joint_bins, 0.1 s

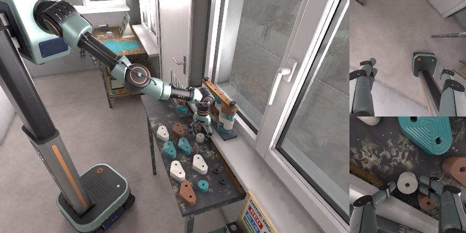R joints 20 45 37 45 -71 -132, 398 -657 34, 0 0 -100, -8 100 0, 50, tips 0 -34 145, 12 33 147, -12 33 146. L joints 5 23 112 25 -115 99, 424 326 176, 0 0 -100, 0 -100 0, 126, tips 0 75 145, 12 -74 147, -12 -74 147. Torso joints 945. Base. Camera -295 -1039 782, 61 49 -62, 62 -78 0

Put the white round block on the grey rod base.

128 128 127 128 129 127 101 128 128 128 128 128 128 128 128 128 128 128 128 128 128 128 255 128 128 128 128 128 128 128 128 128 128 128 128 128
